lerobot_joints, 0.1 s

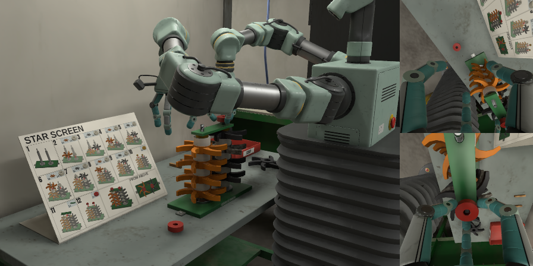R joints 116 -4 -97 90 -94 99 -85, 401 115 1044, -1 0 -100, 81 -58 0, 43, tips 0 -28 147, 28 16 147, -25 15 147. L joints 110 71 -84 113 -129 141 -9, 387 389 1069, 0 0 -100, 100 0 0, 85, tips 0 51 147, 44 -25 147, -44 -25 147. Torso joints 330. Base. Camera -349 1234 1331, 59 -77 -25, -80 -61 1
{"right_j1.pos": 115.7, "right_j2.pos": -3.6, "right_j3.pos": -97.4, "right_j4.pos": 89.5, "right_j5.pos": -93.9, "right_j6.pos": 98.5, "right_j7.pos": -85.0, "right_grip.pos": 30, "right_thumb_x.pos": 0.0, "right_thumb_y.pos": -27.8, "right_thumb_z.pos": 147.3, "right_index_x.pos": 27.8, "right_index_y.pos": 16.1, "right_index_z.pos": 146.9, "right_middle_x.pos": -24.7, "right_middle_y.pos": 14.5, "right_middle_z.pos": 147.0, "left_j1.pos": 109.7, "left_j2.pos": 70.6, "left_j3.pos": -84.2, "left_j4.pos": 113.1, "left_j5.pos": -128.7, "left_j6.pos": 141.0, "left_j7.pos": -9.2, "left_grip.pos": 60, "left_thumb_x.pos": 0.0, "left_thumb_y.pos": 50.9, "left_thumb_z.pos": 146.6, "left_index_x.pos": 43.7, "left_index_y.pos": -25.1, "left_index_z.pos": 146.8, "left_middle_x.pos": -43.5, "left_middle_y.pos": -25.1, "left_middle_z.pos": 146.7, "t1.pos": 330.0, "forward.pos": 0.0, "left.pos": 0.0, "turn_left.pos": 0.0}

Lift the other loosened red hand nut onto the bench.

{"right_j1.pos": 116.0, "right_j2.pos": -3.5, "right_j3.pos": -97.9, "right_j4.pos": 89.7, "right_j5.pos": -93.6, "right_j6.pos": 97.7, "right_j7.pos": -108.7, "right_grip.pos": 16, "right_thumb_x.pos": 0.0, "right_thumb_y.pos": -15.8, "right_thumb_z.pos": 141.3, "right_index_x.pos": 8.8, "right_index_y.pos": 5.1, "right_index_z.pos": 138.9, "right_middle_x.pos": -8.7, "right_middle_y.pos": 4.5, "right_middle_z.pos": 139.0, "left_j1.pos": 109.7, "left_j2.pos": 70.6, "left_j3.pos": -84.2, "left_j4.pos": 113.0, "left_j5.pos": -128.7, "left_j6.pos": 141.0, "left_j7.pos": -9.2, "left_grip.pos": 60, "left_thumb_x.pos": 0.0, "left_thumb_y.pos": 51.5, "left_thumb_z.pos": 146.6, "left_index_x.pos": 44.1, "left_index_y.pos": -25.2, "left_index_z.pos": 146.8, "left_middle_x.pos": -43.9, "left_middle_y.pos": -25.2, "left_middle_z.pos": 146.8, "t1.pos": 330.0, "forward.pos": 0.1, "left.pos": 0.2, "turn_left.pos": 0.0}
